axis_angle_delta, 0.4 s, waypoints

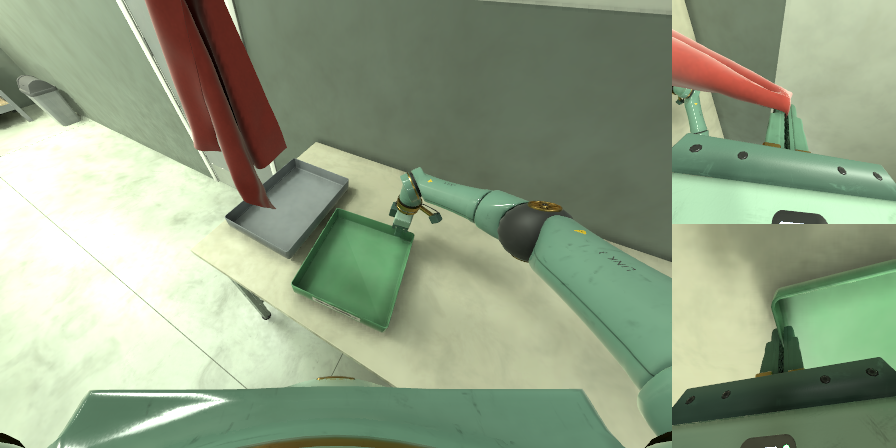R 569 -211 832, 0 0 -100, -91 42 0, 3. L 493 178 1519, 70 -68 -21, 15 -14 98, 3. Base. Head 0 51. Camera 118 0 1440, 62 0 -78, 0 -100 0

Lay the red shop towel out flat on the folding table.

right position: 0.4 0.3 -0.1; rotation: -0.17 0.06 -0.98 0.2; gripper: 0.0
left position: 0.1 0.0 0.0; rotation: 0.99 -0.09 -0.06 0.3; gripper: 0.0
base: 0.0 0.0 0.1
head: 0.0 -0.7
